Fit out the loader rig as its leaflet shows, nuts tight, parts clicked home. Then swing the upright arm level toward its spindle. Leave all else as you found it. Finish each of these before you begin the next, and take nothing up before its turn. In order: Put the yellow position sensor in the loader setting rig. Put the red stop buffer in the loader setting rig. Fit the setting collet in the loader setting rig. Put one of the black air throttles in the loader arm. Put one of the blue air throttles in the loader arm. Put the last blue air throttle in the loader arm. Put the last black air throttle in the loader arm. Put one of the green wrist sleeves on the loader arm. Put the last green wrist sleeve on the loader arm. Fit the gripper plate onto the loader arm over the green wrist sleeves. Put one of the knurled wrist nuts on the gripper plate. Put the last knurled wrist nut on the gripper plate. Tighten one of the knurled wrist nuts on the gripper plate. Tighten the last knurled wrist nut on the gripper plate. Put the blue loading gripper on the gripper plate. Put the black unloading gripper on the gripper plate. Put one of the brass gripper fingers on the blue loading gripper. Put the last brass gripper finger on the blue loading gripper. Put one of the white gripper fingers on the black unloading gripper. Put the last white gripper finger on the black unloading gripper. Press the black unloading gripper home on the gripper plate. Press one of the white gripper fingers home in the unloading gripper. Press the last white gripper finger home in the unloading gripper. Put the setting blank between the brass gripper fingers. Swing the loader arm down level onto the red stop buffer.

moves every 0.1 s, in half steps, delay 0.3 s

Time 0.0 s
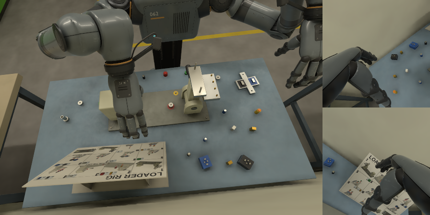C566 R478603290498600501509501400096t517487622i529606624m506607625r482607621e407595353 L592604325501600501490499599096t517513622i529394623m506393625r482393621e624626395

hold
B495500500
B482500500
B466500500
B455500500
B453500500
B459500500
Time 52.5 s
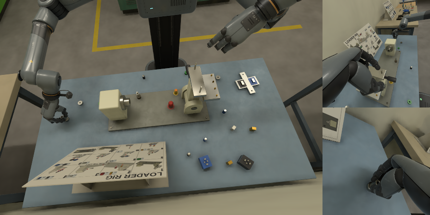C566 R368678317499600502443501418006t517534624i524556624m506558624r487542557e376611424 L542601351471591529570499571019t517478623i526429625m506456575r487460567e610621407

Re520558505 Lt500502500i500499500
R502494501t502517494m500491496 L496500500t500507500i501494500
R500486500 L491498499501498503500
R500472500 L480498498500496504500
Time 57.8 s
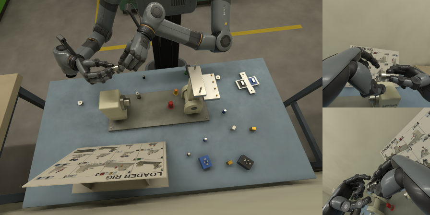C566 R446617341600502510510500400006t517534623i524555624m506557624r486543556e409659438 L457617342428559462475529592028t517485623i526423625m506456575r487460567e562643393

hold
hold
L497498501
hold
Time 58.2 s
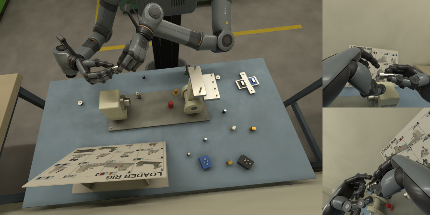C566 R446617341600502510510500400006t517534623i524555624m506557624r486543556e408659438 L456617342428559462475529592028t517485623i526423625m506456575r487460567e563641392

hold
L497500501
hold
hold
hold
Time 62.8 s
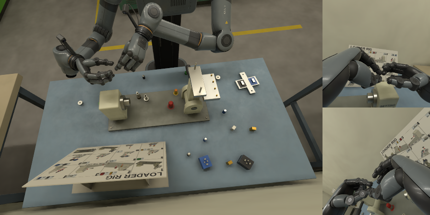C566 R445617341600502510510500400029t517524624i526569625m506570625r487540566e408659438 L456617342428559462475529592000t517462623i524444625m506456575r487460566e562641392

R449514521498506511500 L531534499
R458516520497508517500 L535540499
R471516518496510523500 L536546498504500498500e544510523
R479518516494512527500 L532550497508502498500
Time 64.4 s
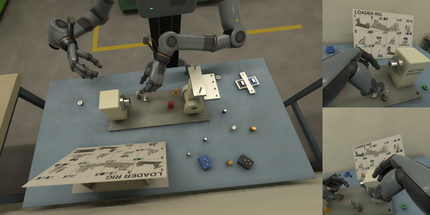C566 R424634353574563475481484403029t517524624i526569625m506570625r487540566e403650466 L473655341435575490484499599021t517480623i526428625m506456575r487460566e581645402

R492514509497510521500e492474537 L507526500509502496500
R496510507497506512500e491476527 L505514499506500497500
R500504504499502506500 L503508499
R501502503
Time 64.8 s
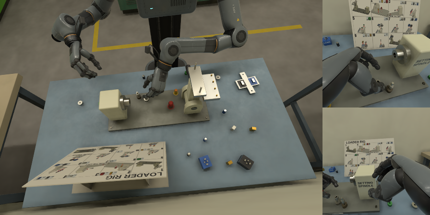C566 R421639355560573467476477406029t517524624i526569625m506570625r487540566e405648472 L474662341438578500486489598021t517480623i526428625m506456575r487460566e581645402

hold
hold
hold
L498502499
L498508499
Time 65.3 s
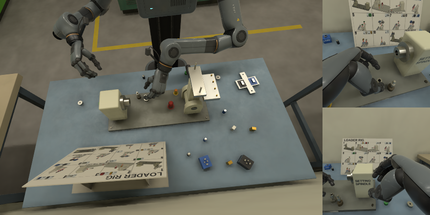C566 R420640356556575466476475406029t517524624i526569625m506570625r487540566e404645476 L475663340439579501486488598021t517480623i526428625m506456575r487460566e581645401

L500512500
L499512502
L499512502
L498512499
L498512499e504498498
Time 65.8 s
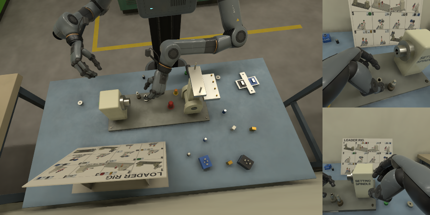C566 R420640356556575466476475406029t517524624i526569625m506570625r487540566e404645476 L474666340439579501486488598021t517480623i526428625m506456575r487460566e581646402

L500510500
L501510498
L500512500
L499512502
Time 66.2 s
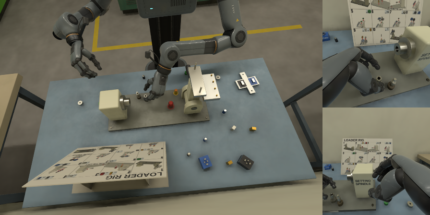C566 R420640356556575466476475406029t517524624i526569625m506570625r487540566e403645476 L474668340439579501486488598021t517480623i526428625m506456575r487460566e581646402

L499512502
L497510501
L498510499
L500512500
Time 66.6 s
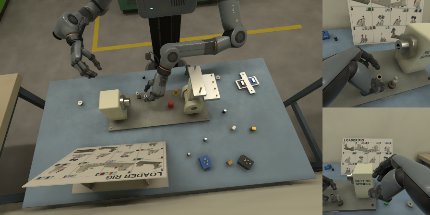C566 R420640356556575466476475406029t517524624i526569625m506570625r487540566e403645476 L474671340439579501486488598021t517480623i526428625m506456575r487460566e581646403

L500512500
L498510499
L498510499
L500512500
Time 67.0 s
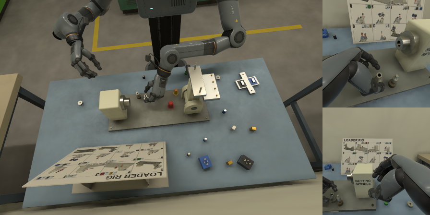C566 R420640356556575466476475406029t517524624i526569625m506570625r487540566e403645476 L474673340439579501486488598021t517480623i526428625m506456575r487460566e581647404

L500512500
L500510500
L500508500
L500506500
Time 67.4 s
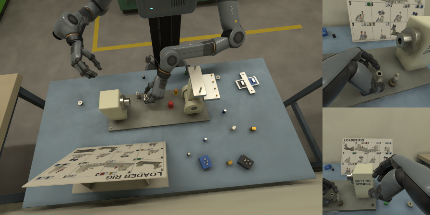C566 R420640356556575466476475406029t517524624i526569625m506570625r487540566e403645476 L473676340439579501486488598021t517480623i526428625m506456575r487460566e580648404

hold
hold
hold
Lt500495500i500505500
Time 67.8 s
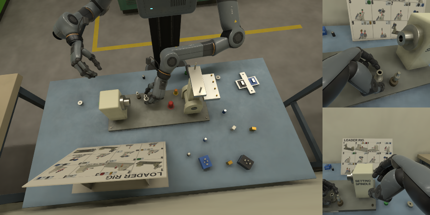C566 R420640356556575466476475406029t517524624i526569625m506570625r487540566e403645476 L473677340439579501486488598021t517480623i526428625m506456575r487460566e580648405

hold
Lt500495500i500505500
Lt500496500i500505500
Lt500496500i500505500
Lt500496500i500505500
Lt500496500i500505500
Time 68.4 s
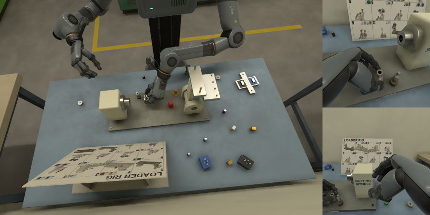C566 R420640356556575466476475406029t517524624i526569625m506570625r487540566e403645476 L473677340439579501486488598013t517475623i525433625m506456575r487460566e580648405

Lt500496500i500505500
Lt500496500i500505500
Lt499500500i500501500
Lt500495498i499506497m500500499r500500499
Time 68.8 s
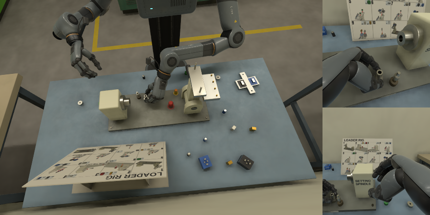C566 R420640356556575466476475406029t517524624i526569625m506570625r487540566e403645476 L473677340439579501486488598006t517470624i525439625m506456575r487460566e580648405

Lt501489496i499512495m500500497r500500497
Lt502484495i499515494
Lm500500497r500500497
Lt503486496m500500497r500500497
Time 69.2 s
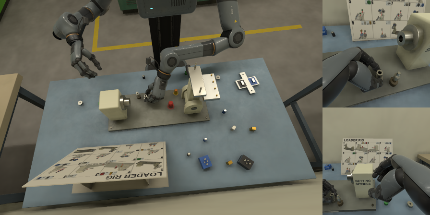C566 R420640356556575466476475406029t517524624i526569625m506570625r487540566e403645476 L473677340439579501486488598003t516469623i525442625m506456574r487460566e580648405

Lm500500497r500500497
Lt504486496m500500497r500500497
hold
Lm500500497r500499497
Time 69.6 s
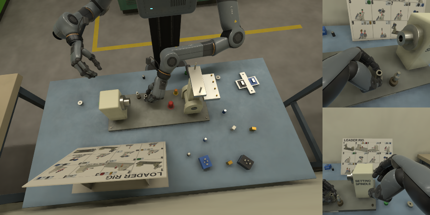C566 R420640356556575466476475406029t517524624i526569625m506570625r487540566e403645476 L473677340439579501486488598002t515468623i524442624m506456570r487459562e580648405

hold
Lm500500497r500499498
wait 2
L500498500m500499499r500499499
L502494501
L504490500500500496500
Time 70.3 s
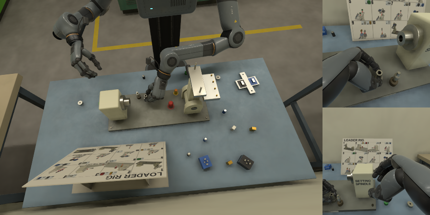C566 R420640356556575466476475406029t517524624i526569625m506570625r487540566e403645476 L473677340439579501486488598002t516468623i524442624m506456564r487458557e580648405

L507488500501502491500
L508490498497504485500
L511492497497506477500
L510492499495508472500
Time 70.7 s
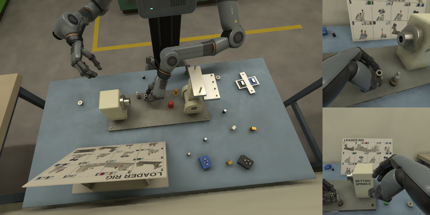C566 R420640356556575466476475406029t517524624i526569625m506570625r487540566e403645476 L474676340440580501486488598002t516468623i524442624m506455564r486457556e580647403

L508494498495508469500e488470465
L508496498496506467500
L508496498496508467500
L508496498495508469500
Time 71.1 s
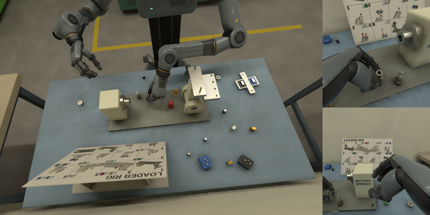C566 R420640356556575466476475406029t517524624i526569625m506570625r487540566e403645476 L477674340455590501489493599002t516468623i524442624m506455564r486457556e579642397

L508496498495508469500
L505496499495508469500t505486496
L503498499493508468500e473472471
L500500500493506468500
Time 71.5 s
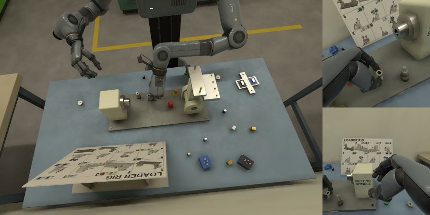C566 R420640356556575466476475406029t517524624i526569625m506570625r487540566e404645476 L479674339478597499493499600002t516468623i524442624m506455564r486457556e575637391

L497500501493506468500
L496500502490508469500
L495502501490508469500
L494502503492506470500
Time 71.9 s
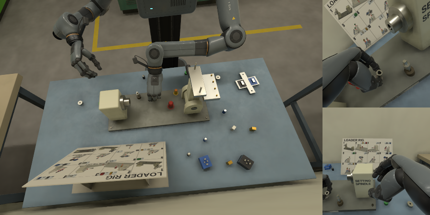C566 R420640356556575466476475406029t517524624i526569625m506570625r487540566e403645476 L481674339501600495499505600002t517468623i524442625m506455564r486457556e568632386

L494502503492506470500
L495502501491506472500
L495502501492506474500
L496502502495506481500
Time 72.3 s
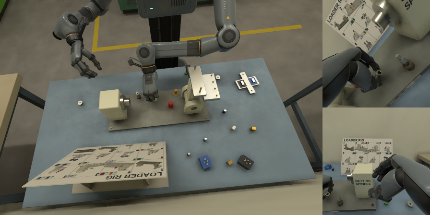C566 R420640356556575466476475406029t517524624i526569625m506570625r487540566e403645476 L480674339524596488506511599002t517468623i524442625m506455564r486457556e560629383

L499502502497504489500
Le493490496
hold
R500500500 L500500500500500500500
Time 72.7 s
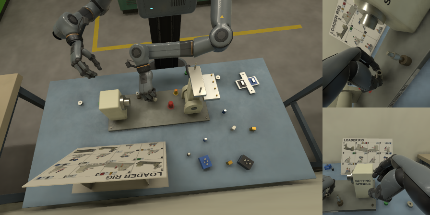C566 R420640356556575466476475406029t517524624i526569625m506570625r487540566e403645476 L480674339539590482513514598002t517468623i524442625m506455564r486457556e555627382

L500500500
hold
hold
hold
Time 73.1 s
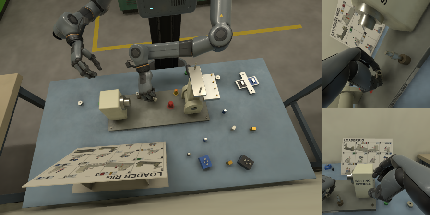C566 R420640356556575466476475406029t517524624i526569625m506570625r487540566e404645476 L480674339540590481513515598002t517468623i524442625m506455564r486457556e555626381

L500502500
L500504500
L500506500
L500506500
L500506500
L502504501
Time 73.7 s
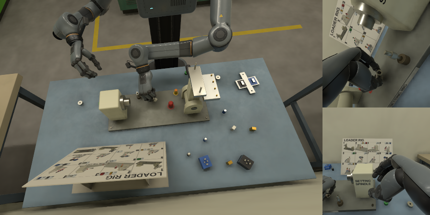C566 R420640356556575466476475406029t517524624i526569625m506570625r487540566e404645476 L480675339540590481513515598002t517468623i524442625m506455564r486457556e555626381

L502506501
L500500500
hold
hold
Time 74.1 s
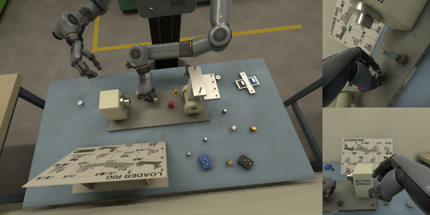C566 R420640356556575466476475406029t517524624i526569625m506570625r487540566e404645476 L480676339540590481513515598002t517468623i524442625m506455564r486457556e555627382

hold
hold
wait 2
Lt504489497i499511496
Lt504492498i499508497
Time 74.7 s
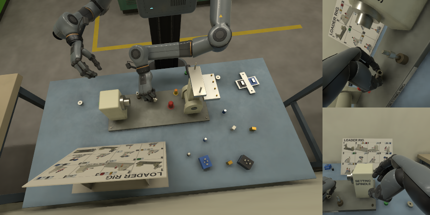C566 R420640356556575466476475406029t517524624i526569625m506570625r487540566e404645476 L480676339540590481513515598002t517468623i524442625m506455564r486457556e554627382

Lt503494499i499507498
Lt503495499i500505498r500500501
Lt502496499i500504499m500500501
Lt501497499i500503499m500500503r500501502
Lm500501503r500501503
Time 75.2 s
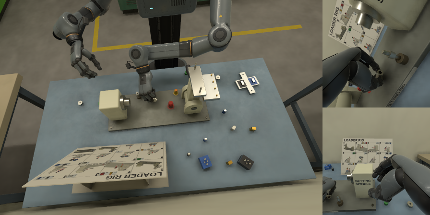C566 R420640356556575466476475406029t517524624i526569625m506570625r487540566e404645476 L480676339540590481513515598004t518469623i525442625m506455564r486457556e554627382

L500502500m500501503r500501503
L499504502t500497499i500503499m500501503r500501503
L499506502
L499506502m500500502
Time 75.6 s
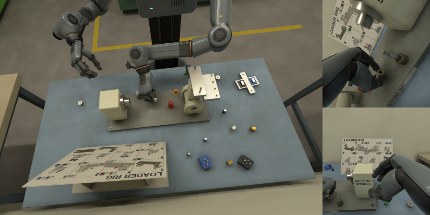C566 R420640356556575466476475406029t517524624i526569625m506570625r487540566e404645476 L480676339540590481513515598004t518469623i525441625m506456566r487458558e554627382

L499504502r500500501
L497504501t501498500
L497506501m500500501r500500501
Lt500498500i500502500
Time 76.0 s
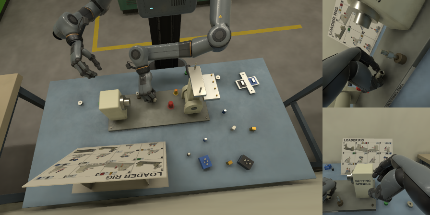C566 R420640356556575466476475406029t517524624i526569625m506570625r487540566e404645476 L479677339540590481513515598004t518469623i525441625m506456569r487459561e554627382

L500502500
L502502501t500497499i500502499
hold
hold
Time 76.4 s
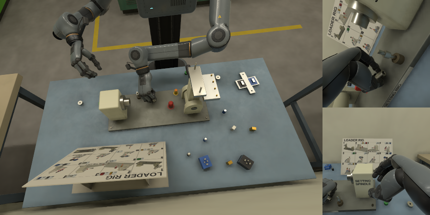C566 R420640356556575466476475406029t517524624i526569625m506570625r487540566e404645476 L479678339540590481513515598004t518470624i525441625m506456570r487459562e553627382

hold
hold
Lt500499500i500501500
Lt500501500i500501500
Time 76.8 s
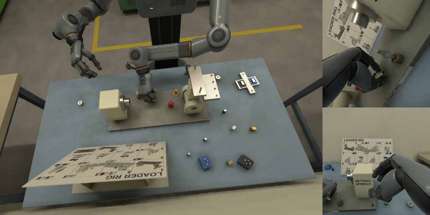C566 R420640356556575466476475406029t517524624i526569625m506570625r487540566e404645476 L479678339540590481513515598004t517469623i525441625m506456570r487459562e554627382

Li500499500
Lt500502500i500498500
Lt500503500i500497500
Lt500504500i500497500
Lt500504500
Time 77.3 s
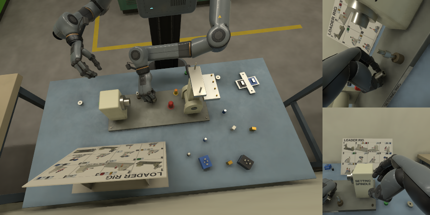C566 R420640356556575466476475406029t517524624i526569625m506570625r487540566e404645476 L479678339540590481513515598005t517470623i525440625m506456570r487459562e554627382

Lt500504501
hold
Lt501503501
Lt501503500
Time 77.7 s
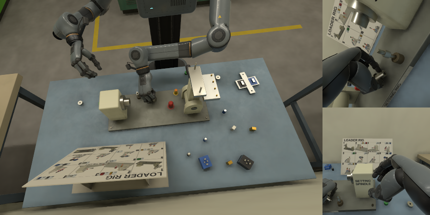C566 R420640356556575466476475406029t517524624i526569625m506570625r487540566e404645476 L479678339540590481513515598010t517473623i525437625m506456570r487459562e554627382

hold
hold
Lt501502500
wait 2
L500502500501500505500t502502501
L503500499503500511500
L504500500506498517500
L505502499509498524500
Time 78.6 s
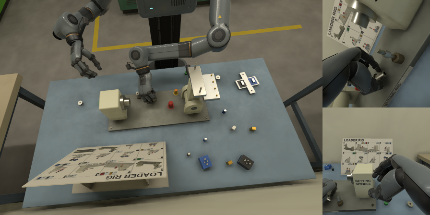C566 R420640356556575466476475406029t517524624i526569625m506570625r487540566e404645476 L479678339540590481513515598011t517474623i525436625m506456570r487459562e554627382

L506502497510500527500t501501500
L508502498509500528500
L508502498509500528500
L506502497511500529500t501500500e545508514
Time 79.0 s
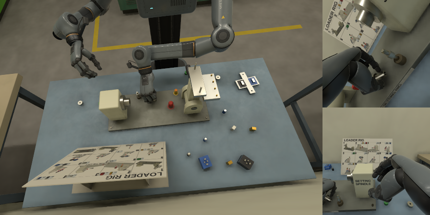C566 R420640356556575466476475406029t517524624i526569625m506570625r487540566e404645476 L479678339529595486511512599012t517475623i525436625m506456570r487459562e559629383

L506502497511500529500
L507500500509498528500
L507500500508498526500t499499500
L505500499507500520500i500498500m500500501r500500501
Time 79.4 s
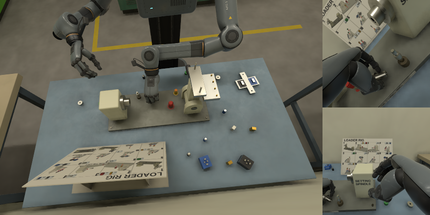C566 R420639356556575466476475406029t517524624i526569625m506570625r487540566e404645476 L480679339506600494509505599012t518475623i525436625m506456570r487459562e571632387

L503500499504500514500t498498500m500500503r500500503
L503500499502500508500t499499500i500498500m500500503
Lm500500503r500501503
hold
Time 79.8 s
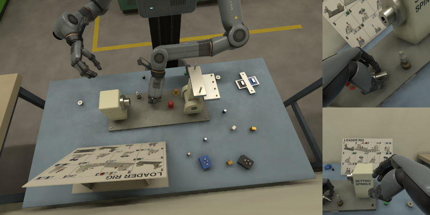C566 R420640356556575466476475406029t517524624i526569625m506570625r487540566e404645476 L481679339490599500508501600012t518474623i525436625m506456571r487459563e576634390

L500500500r500500501
hold
hold
hold
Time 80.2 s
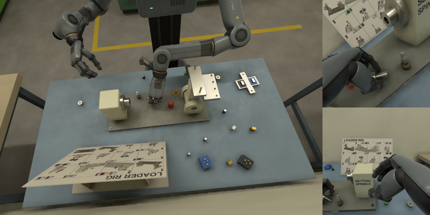C566 R420640356556575466476475406029t517524624i526569625m506570625r487540566e404645476 L481679339486599501508501600011t517473623i525434625m506457574r487460566e577635391

L500502500
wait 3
Lt500496500i500505500
hold
Li500506500
Lt500497501i500506500
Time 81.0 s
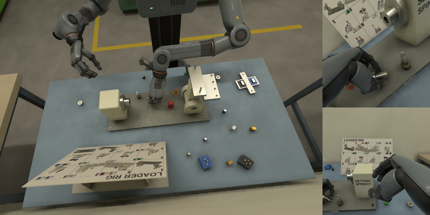C566 R420640356556575466476475406029t517524624i526569625m506570625r487540566e404645476 L481679339486599501508501600010t517473623i525435625m506457574r487460566e577635391

Lt500497500i500506500
L500502500t500500499i500502499
Lt500494498i499507497m500500499r500500499
Lt501488496i499512495m500500497r500500497
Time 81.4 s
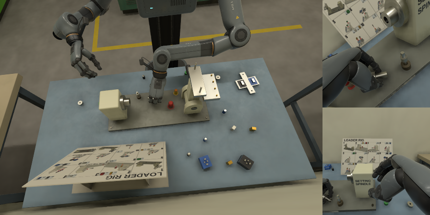C566 R420640356556575466476475406029t517524624i526569625m506570625r487540566e404645476 L481679339486599500508501600004t517470624i525441626m506457574r487460566e577635391

Lt502484495i499514494
Lm500500497r500500497
Lt502490498i499509497m500500497r500500497
Lt502495499i499505498m500500497r500500497
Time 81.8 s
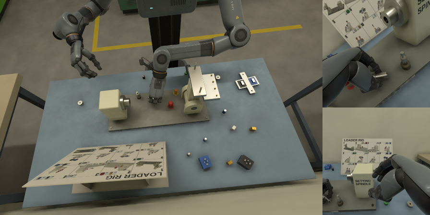C566 R420640356556575466476475406029t517524624i526569625m506570625r487540566e404645476 L481679339486599501508500600002t516468623i524443624m506456572r487460564e577635391

Lm500500497r500500497
Lt503495499m500500497r500500497
Li499507498m500500497
hold
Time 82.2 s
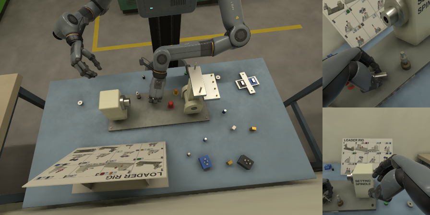C566 R420640356556575466476475406029t517524624i526569625m506570625r487540566e404645476 L481679339486599501508501600002t516468623i524442625m506456569r487459561e577635391

Lm500499498r500499499
hold
hold
L499498502
